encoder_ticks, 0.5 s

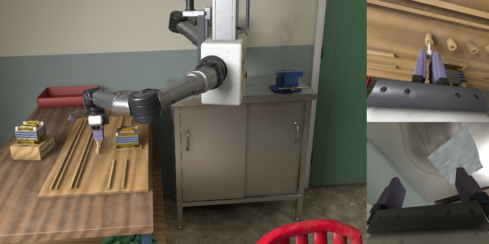R joints 115 29 70 119 67 86 29, 48 -623 283, 0 0 -100, 0 100 0, 94. L joints 77 67 -84 106 84 -87 -124, 480 390 88, -3 2 -100, 29 -96 -2, 10. Torso joints 307. Base. Camera -195 1794 703, 20 -92 -35, -98 -21 -2
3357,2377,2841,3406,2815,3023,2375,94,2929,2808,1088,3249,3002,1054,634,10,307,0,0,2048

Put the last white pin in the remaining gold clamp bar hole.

3357,2377,2841,3406,2815,3023,2374,94,2979,2843,1135,3368,3061,974,715,0,307,0,0,2048
